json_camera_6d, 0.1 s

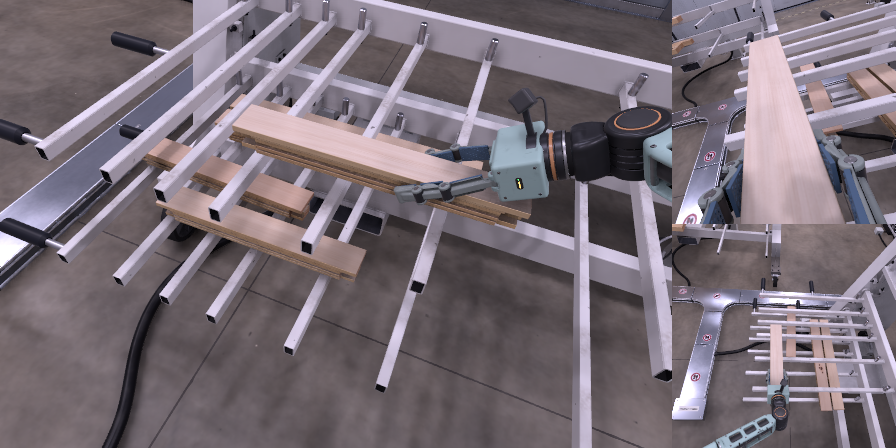R 121 -71 656, -84 8 53, 34 -69 64, 64. Camera 744, 7 -66 -75
{"arm": {"position": [0.121, -0.071, 0.656], "rotation": [-0.421, -0.721, -0.550, 0.340, -0.687, 0.642], "gripper": 0.064}}

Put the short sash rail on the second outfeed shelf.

{"arm": {"position": [0.153, -0.103, 0.690], "rotation": [-0.404, -0.724, -0.559, 0.352, -0.687, 0.636], "gripper": 0.054}}
